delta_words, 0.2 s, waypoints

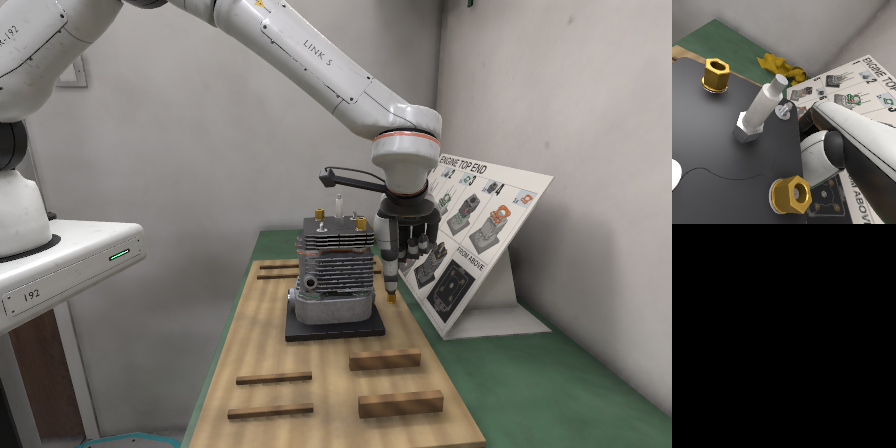R 104 281 610, 0 100 0, 25 0 97, 15, tips 21 41 176, 22 92 178, 9 62 106, -14 57 94, -30 56 84. Base. Camera 1144, 0 28 96, 100 1 0

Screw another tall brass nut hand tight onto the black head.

R right 1 down 17 tipaway 0t500500500i499501500m500500500r500500499l500500500
